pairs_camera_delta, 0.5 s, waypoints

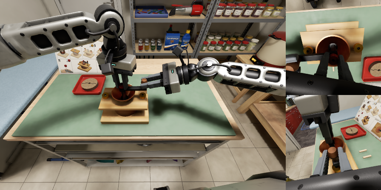R 6 -46 418, -94 16 31, 8 -77 64, 23. L -80 -37 424, 0 66 75, -96 -22 19, 21. Base. Head -8 49. Camera 474, 0 -65 -76

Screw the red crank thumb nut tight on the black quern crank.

R: position x=+0 y=+0 z=+0 rotation rx=-0.3 ry=-0.5 rz=+0.2 grip=-10 | L: position x=-1 y=-1 z=-1 rotation rx=+0.4 ry=+24.6 rz=+28.1 grip=-10 | base forward=+0 left=+0 turn_left=+0.0
